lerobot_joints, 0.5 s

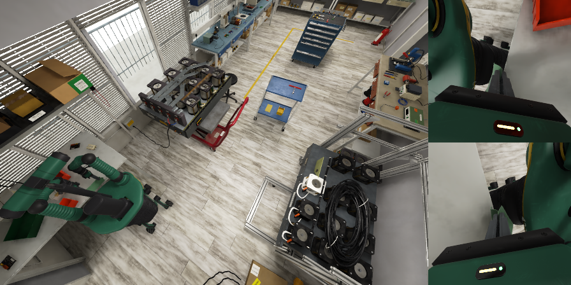R joints 28 15 57 120 -3 69 -59, 295 -63 938, -32 0 -95, -95 0 32, 4. L joints 17 9 39 121 1 69 -68, 296 88 938, -33 0 -95, 95 0 -33, 5. Torso joints 548. Base. Camera -977 -395 2426, 27 -40 -88, -85 -53 -2
{"right_j1.pos": 28.3, "right_j2.pos": 14.6, "right_j3.pos": 56.9, "right_j4.pos": 119.6, "right_j5.pos": -3.3, "right_j6.pos": 69.1, "right_j7.pos": -58.7, "right_grip.pos": 3, "left_j1.pos": 17.4, "left_j2.pos": 9.4, "left_j3.pos": 39.0, "left_j4.pos": 121.3, "left_j5.pos": 1.4, "left_j6.pos": 69.1, "left_j7.pos": -68.5, "left_grip.pos": 4, "t1.pos": 547.5, "forward.pos": 0.0, "left.pos": 0.0, "turn_left.pos": 0.0}

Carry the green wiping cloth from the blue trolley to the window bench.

{"right_j1.pos": 23.1, "right_j2.pos": 22.5, "right_j3.pos": 52.1, "right_j4.pos": 118.1, "right_j5.pos": -12.2, "right_j6.pos": 61.1, "right_j7.pos": -54.0, "right_grip.pos": 3, "left_j1.pos": 15.2, "left_j2.pos": 16.7, "left_j3.pos": 37.0, "left_j4.pos": 120.1, "left_j5.pos": -5.3, "left_j6.pos": 59.9, "left_j7.pos": -65.3, "left_grip.pos": 3, "t1.pos": 547.5, "forward.pos": 0.0, "left.pos": 0.1, "turn_left.pos": 0.0}
